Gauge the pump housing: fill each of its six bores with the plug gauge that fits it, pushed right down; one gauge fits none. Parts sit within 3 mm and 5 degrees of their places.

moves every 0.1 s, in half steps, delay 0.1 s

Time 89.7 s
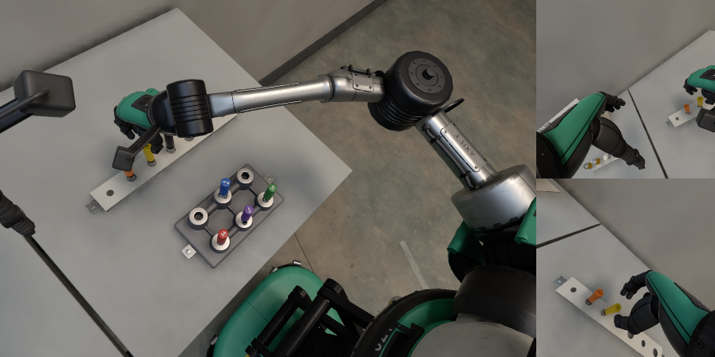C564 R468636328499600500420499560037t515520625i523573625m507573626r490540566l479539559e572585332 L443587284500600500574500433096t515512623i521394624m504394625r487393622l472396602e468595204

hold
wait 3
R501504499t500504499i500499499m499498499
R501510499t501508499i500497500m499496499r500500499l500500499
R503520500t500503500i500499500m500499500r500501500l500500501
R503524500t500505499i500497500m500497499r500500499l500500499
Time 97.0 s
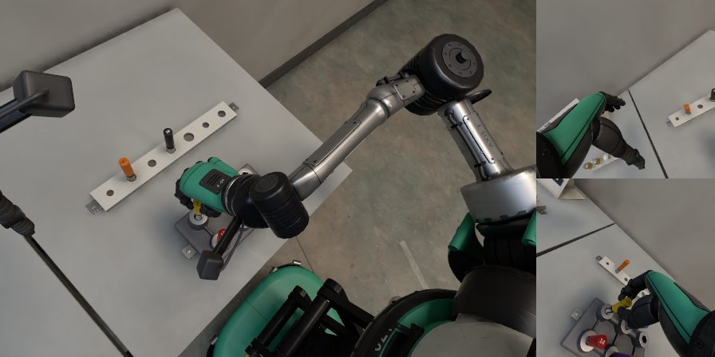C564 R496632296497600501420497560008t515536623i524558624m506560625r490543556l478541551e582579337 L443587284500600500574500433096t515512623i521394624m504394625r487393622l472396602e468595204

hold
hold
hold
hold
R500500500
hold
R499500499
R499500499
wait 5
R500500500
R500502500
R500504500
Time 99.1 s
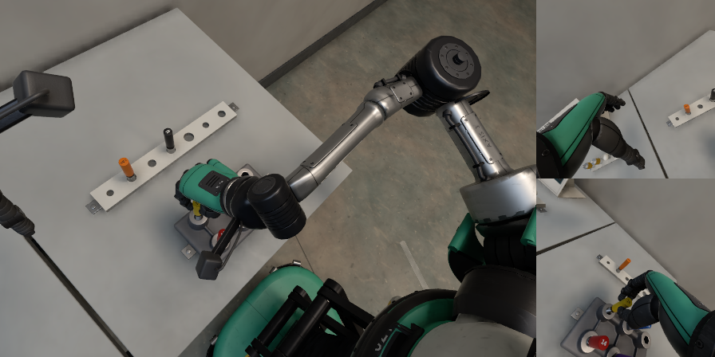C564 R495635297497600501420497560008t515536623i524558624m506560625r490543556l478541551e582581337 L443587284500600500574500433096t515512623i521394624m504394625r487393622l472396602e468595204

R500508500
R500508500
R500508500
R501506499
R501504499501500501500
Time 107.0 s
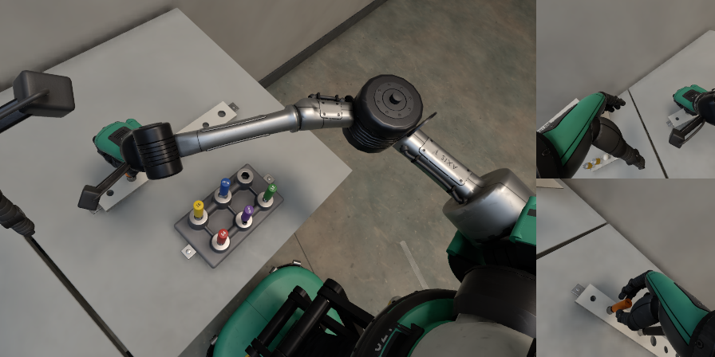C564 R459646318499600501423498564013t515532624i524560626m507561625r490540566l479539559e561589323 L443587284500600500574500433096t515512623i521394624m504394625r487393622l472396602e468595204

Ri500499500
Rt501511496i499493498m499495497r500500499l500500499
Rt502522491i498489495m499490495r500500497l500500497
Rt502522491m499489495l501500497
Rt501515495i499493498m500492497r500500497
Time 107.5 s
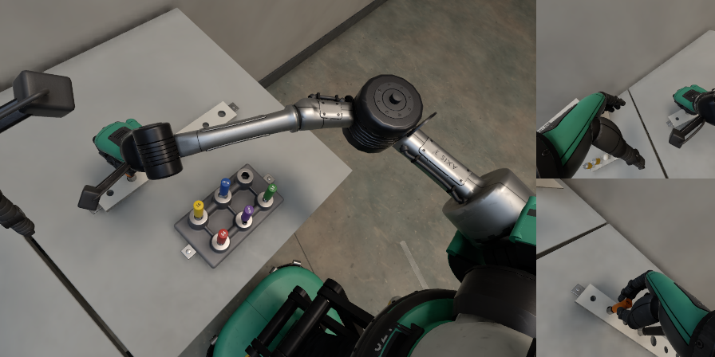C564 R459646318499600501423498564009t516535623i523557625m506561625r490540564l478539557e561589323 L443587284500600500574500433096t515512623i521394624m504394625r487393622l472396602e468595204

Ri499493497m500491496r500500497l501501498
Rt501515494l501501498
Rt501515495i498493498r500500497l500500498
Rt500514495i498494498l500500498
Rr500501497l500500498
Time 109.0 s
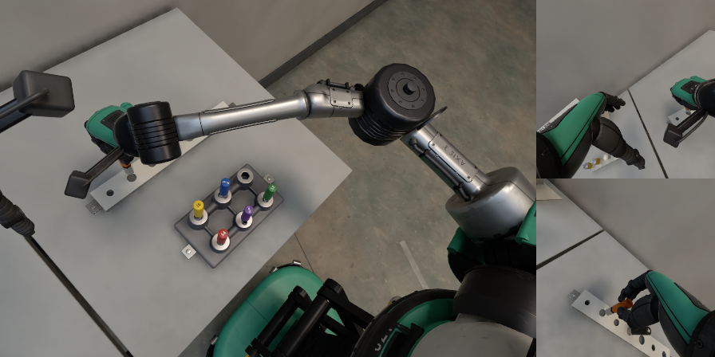C564 R460631319498600501423498564008t515535623i524557624m505561625r490543556l478542551e563582324 L443587284500600500574500433096t515512623i521394624m504394625r487393622l472396602e468595204

R552456502500492500500t501521492i498490497m500487494
R565474500500490500500
R572488499499490499500
R574496497499490499500t501520493i498492497
R574498497500490500500t501518493m500489495
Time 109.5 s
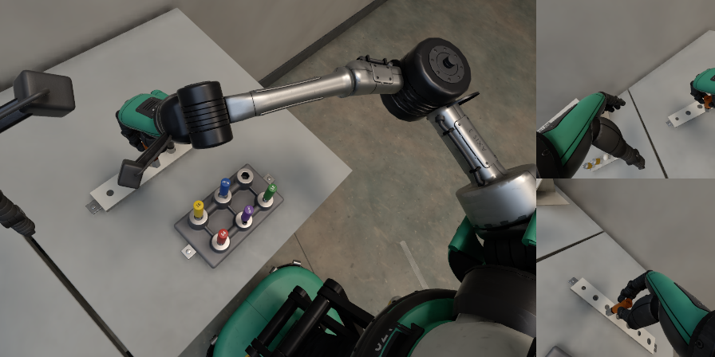C564 R475624319498600501419498558008t515535623i524556625m506560625r490543556l478542551e575579333 L443587284500600500574500433096t515512623i521394624m504394625r487393622l472396602e468595204

R575500499501488499500t501517494i498493497
R575500499500488497500t501516494
R575502502499490499500i499494497m500490495
R575502502499490499500t500515495i499494498
R575502502499490499500t500516495
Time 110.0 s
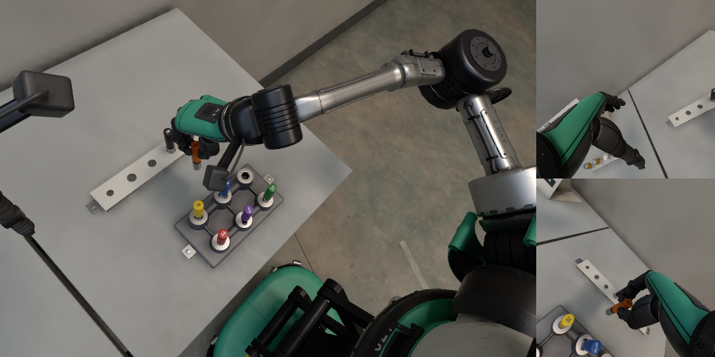C564 R496625319498600501413497549008t515535624i524556625m506561625r490543556l478542551e597579342 L443587284500600500574500433096t515512623i521394624m504394625r487393622l472396602e468595204

R575500499500490500500t501517494i499493498m499489495
R572502499501488499500
R566502502500490497500
R558508502499492499500t501516495i498495498m500490496
R545516500499494499500
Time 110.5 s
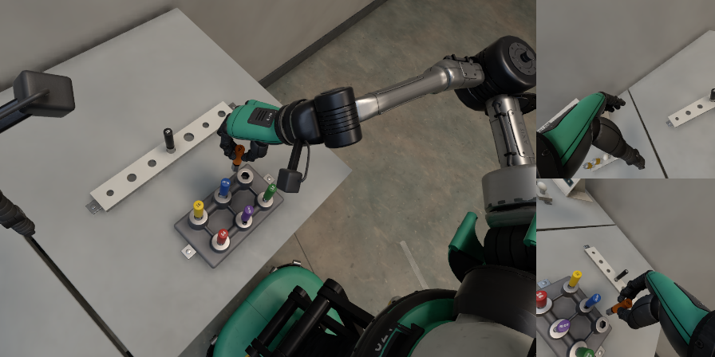C564 R515625320498600502409497541008t515535624i524555625m506561625r490543556l478542551e617582345 L443587284500600500574500433096t515512623i521394624m504394625r487393622l472396602e468595204

R528522500
R511526500500498500500t501514495
R501522499i499495498
R500514500t501513495m500491496e500500500
R500506500e496494499
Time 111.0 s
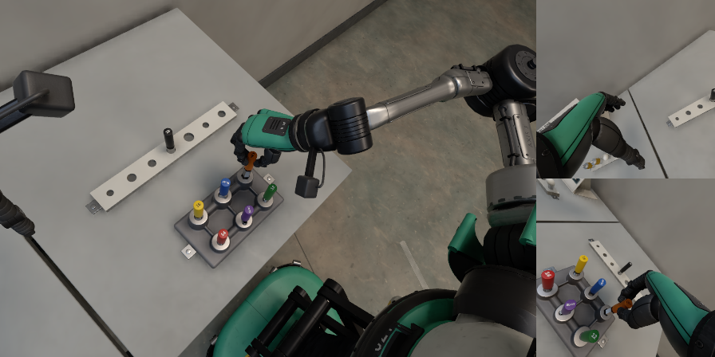C564 R518631320498600501408497539009t515535624i523556625m506561625r490543556l478542551e621584344 L443587284500600500574500433096t515512623i521394624m504394625r487393622l472396602e468595204

Rt501514495
Rt501515495i499495498m499490495
Rt502517494i499494498m499489495
hold
hold
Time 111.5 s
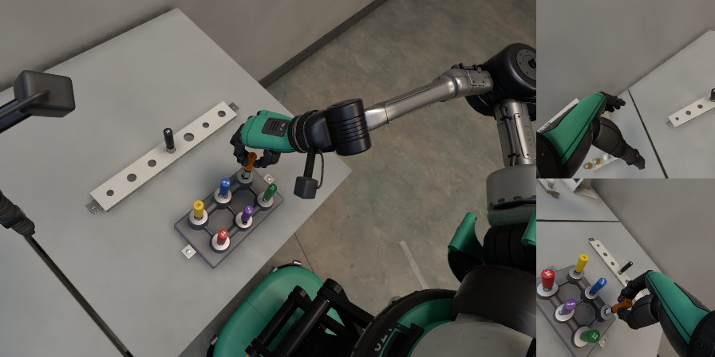C564 R518631320498600501408497540009t515534624i524556625m506561625r490543556l478542551e621583344 L443587284500600500574500433096t515512623i521394624m504394625r487393622l472396602e468595204

hold
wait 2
R500500500500502500500
R500502500499506501500
R499502501499506501500
R499502501499506501500
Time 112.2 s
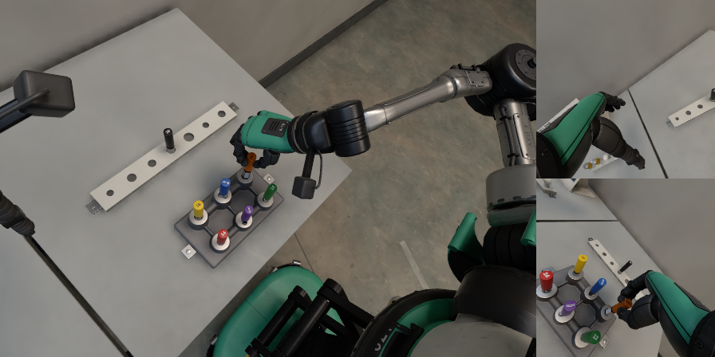C564 R518632320497600501409497542008t515535624i524556625m506561625r490543556l478542551e620583344 L443587284500600500574500433096t515512623i521394624m504394625r487393622l472396602e468595204

R500500500
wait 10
R501500499
hold
hold
R500500500
hold
hold
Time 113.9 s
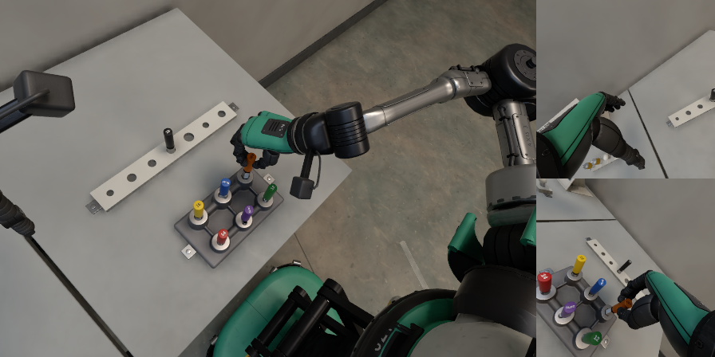C564 R518632320497600500410497544008t515535624i524556625m506561625r490543556l478542551e620584345 L443587284500600500574500433096t515512623i521394624m504394625r487393622l472396602e468595204

hold
hold
hold
hold
R500500497
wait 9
R500500500
hold
R501502499
Rt503516495m499489495
R500502500
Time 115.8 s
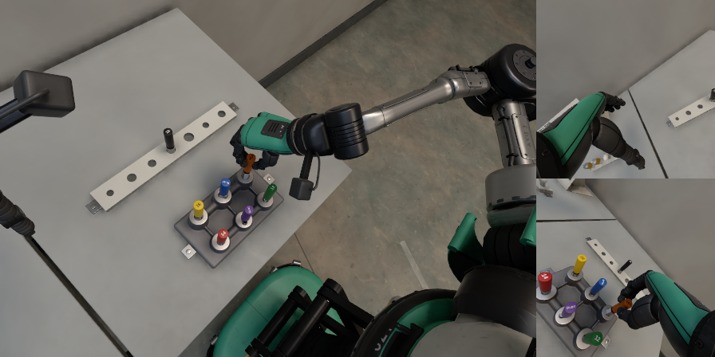C564 R518633320497600500410497544008t515535624i524556625m506561625r490543556l478542551e620584345 L443587284500600500574500433096t515512623i521394624m504394625r487393622l472396602e468595204

R500502500
hold
hold
Rt501515495i498495498
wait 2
R500502500
R500506500
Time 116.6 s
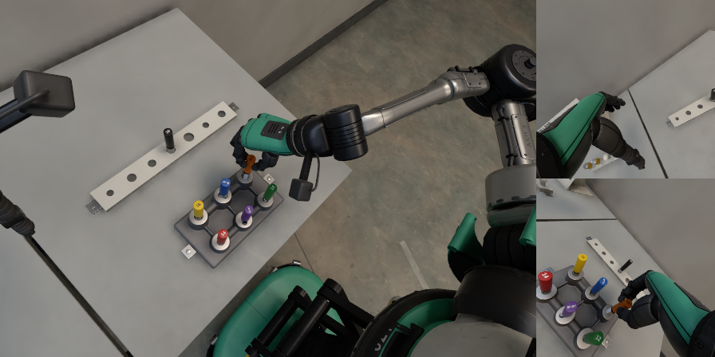C564 R518633320497600500410497544009t516535624i523556625m506560625r490543556l478542551e620584345 L443587284500600500574500433096t515512623i521394624m504394625r487393622l472396602e468595204

R500510500
R500512500
R500512500t500515495
R501510499
R500508500
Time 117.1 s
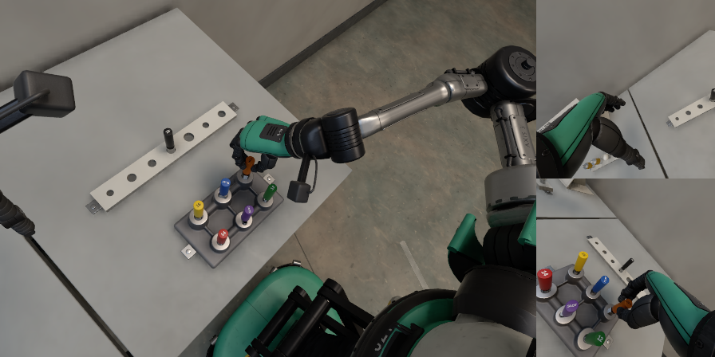C564 R518636320497600500410497544009t516534624i523556625m506560625r490543556l478542551e620585345 L443587284500600500574500433096t515512623i521394624m504394625r487393622l472396602e468595204

R500506500
R500504500
R501504499
Rt500512496i500496499m500491496
Rt499511496i500497499m500492496r500501499
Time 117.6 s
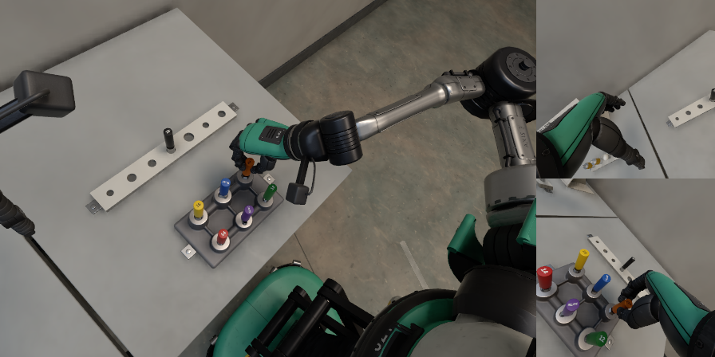C564 R518637320497600500410497544009t515534624i523556625m506560625r490543556l478542551e620586345 L443587284500600500574500433096t515512623i521394624m504394625r487393622l472396602e468595204

Rt499513496i499496499m500491496
Rt500515495i499495498m500490495
Rt500516494
hold
Rt500512496i499496499m500492497
Rt500504499i499499500m500497499
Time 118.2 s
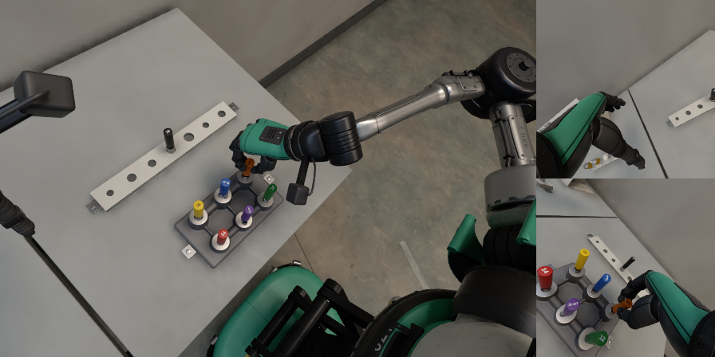C564 R518637320497600500410497544010t515534624i523556625m506561625r490543556l478542551e620586345 L443587284500600500574500433096t515512623i521394624m504394625r487393622l472396602e468595204

Rt500499500i500501500m500501500
Rt500499500i500501500
Rt500498500i500502500m500502500
Rt500498500i500503500m500502500
Rt500494500i500507500m500506500r500499501l500499501
Rt500489500i500514500m500511500r500499502l500500503
Rm500509500r500498506l500499504
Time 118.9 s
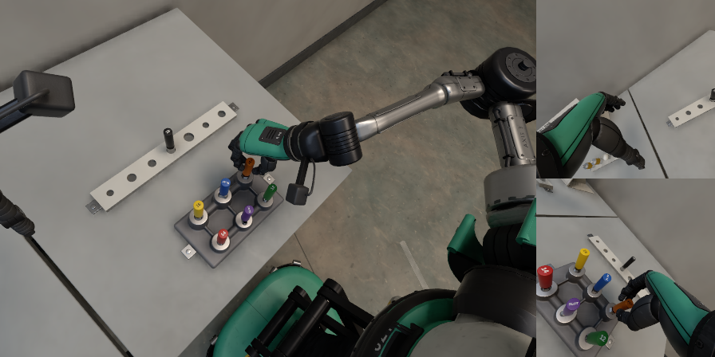C564 R518638320497600500410497544017t515530624i523560625m506564625r490543556l478542551e620586345 L443587284500600500574500433096t515512623i521394624m504394625r487393622l472396602e468595204

Ri500508500m500505500r500499504l501497504
Rr500498506l501498505
Rr500499505
R500498500
R500494500r500500502l500500502
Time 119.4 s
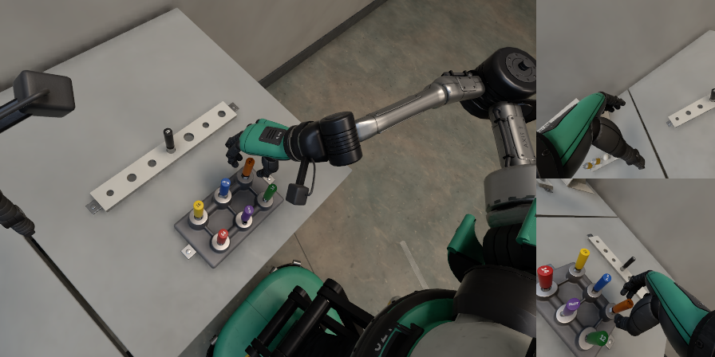C564 R518638320497600500410497544037t515521624i523573625m506573625r490540565l479539558e620586345 L443587284500600500574500433096t515512623i521394624m504394625r487393622l472396602e468595204

R500488500
R500480500
R501474499
R500470500
R500466500
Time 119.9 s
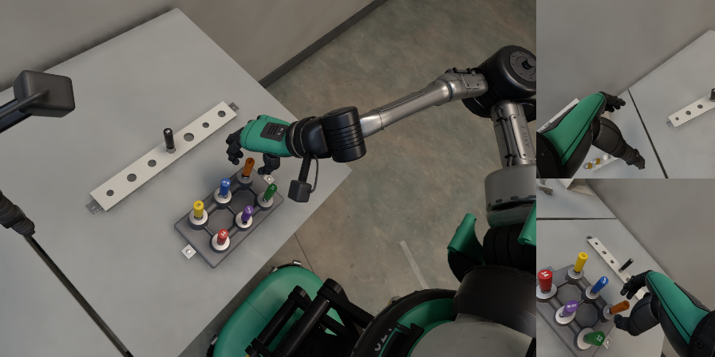C564 R518634320497600500410497544038t515520624i523573625m506573625r490540566l478539560e620584345 L443587284500600500574500433096t515512623i521394624m504394625r487393622l472396602e468595204

R500462500
R500462500
R500476500
hold
R500498500
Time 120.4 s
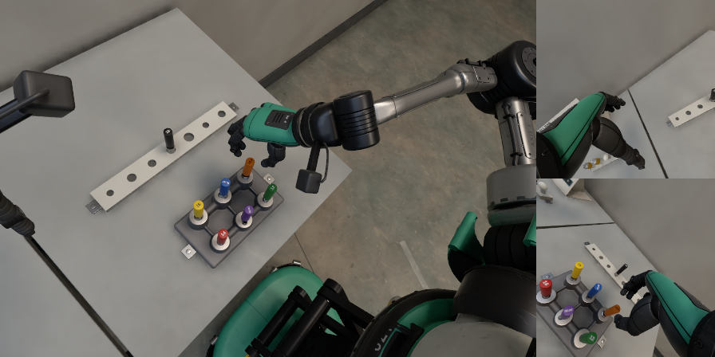C564 R518625320497600500410497544038t515520624i523573625m506573625r490540566l478539560e620582344 L443587284500600500574500433096t515512623i521394624m504394625r487393622l472396602e468595204

hold
R500498500t500496500i500504500m500504500
R501494501500502500500t500491500i500510500m500509500
R504488504t500486500i500514500m500514500
R508480509499504499500t500483500i500516500m500516500
R514472511499508499500t500482500i500516500m500517500
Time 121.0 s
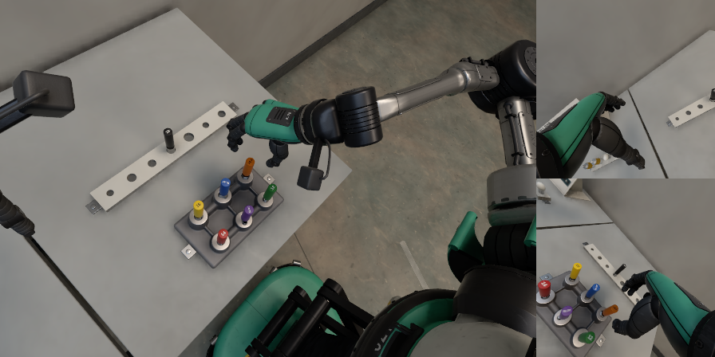C564 R519623320497600500411497545060t515510624i524585625m506585625r490540566l478539560e620581344 L443587284500600500574500433096t515512623i521394624m504394625r487393622l472396602e468595204

R518464516500510500500t500483499i500513500m500517500
R521456518500512500500t500487499i500509500m500513500
R524450524500512497500
R527446527500514497500i500505499m500503500e517478494 Le500502500
R527444527500514497500
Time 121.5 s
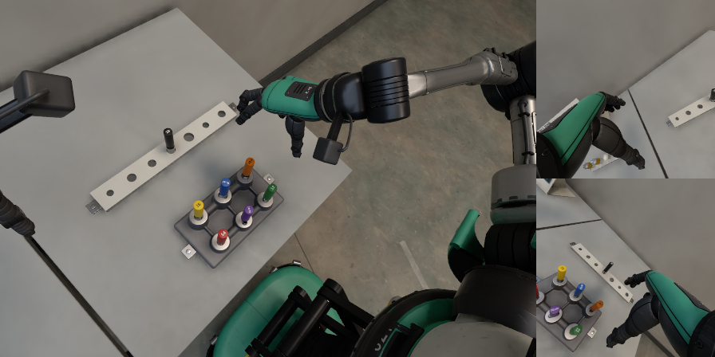C564 R524612326498600500416498554096t515488623i524602625m506606625r490540566l478539560e625579343 L443587284500600500574500433096t515512623i521394624m504394625r487393622l472396602e468595204

R527444524499514499500
R525446523499514499500
R521452521500512497500
R517460520500510497500
R513468516499508499500
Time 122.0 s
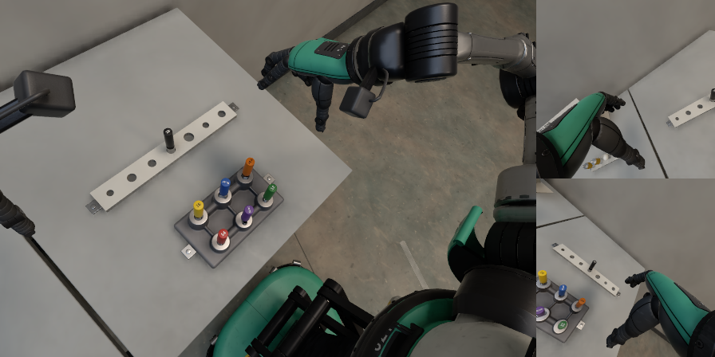C564 R531597333500600500424500565096t515488623i524606624m506606625r490540566l478539560e629574342 L443587284500600500574500433096t515512623i521394624m504394625r487393622l472396602e468595204

R510478510500506500500
R506486506
R503492503
hold
hold
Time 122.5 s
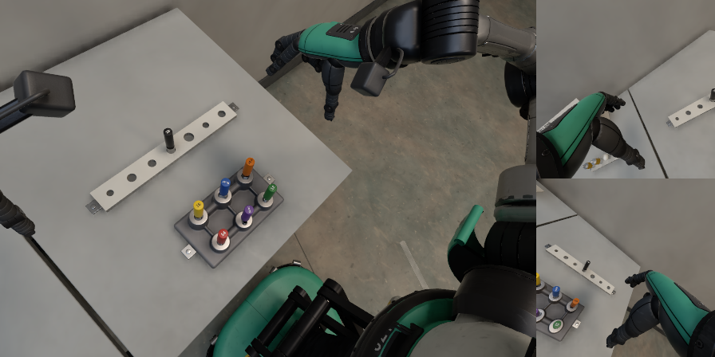C564 R532594334500600499425500567096t515488623i524606624m506606625r490540566l478539560e629573342 L443587284500600500574500433096t515512623i521394624m504394625r487393622l472396602e468595204

hold
hold
hold
hold
hold
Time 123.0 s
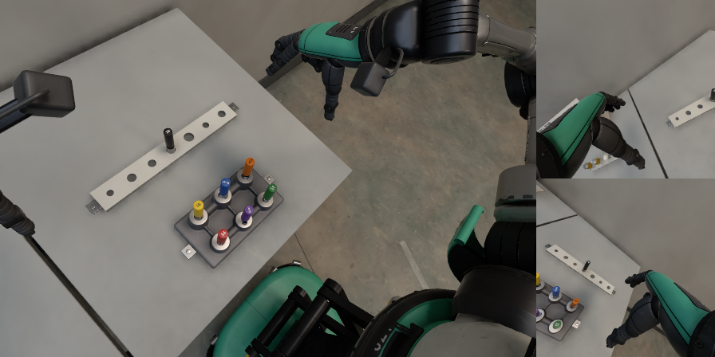C564 R532594334500600500425500567096t515488623i524606624m506606625r490540566l478539560e629573342 L443587284500600500574500433096t515512623i521394624m504394625r487393622l472396602e468595204

hold
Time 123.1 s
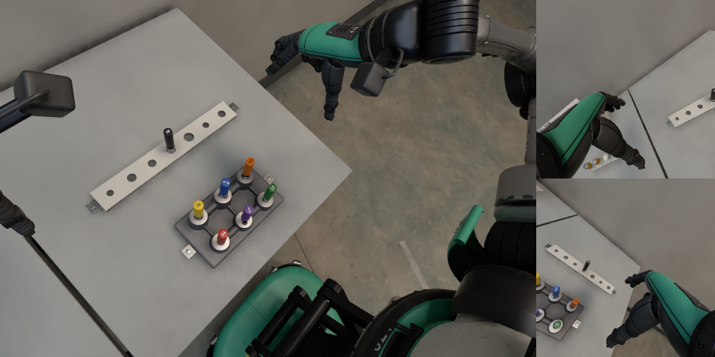C564 R532594334500600500425500567096t515488623i524606624m506606625r490540566l478539560e629573342 L443587284500600500574500433096t515512623i521394624m504394625r487393622l472396602e468595204

hold
hold
hold
hold
hold
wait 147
done
